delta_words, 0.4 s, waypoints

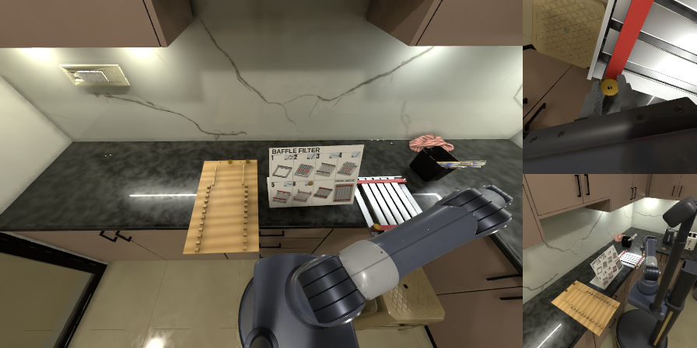R 767 731 301, 0 100 0, -63 0 78, 24. Base. Head 0 52. Camera 787, 0 78 62, 100 0 0

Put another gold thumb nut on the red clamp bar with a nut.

R left 1 down 3 near 2 cw 1 open 15 B500500500 E500500
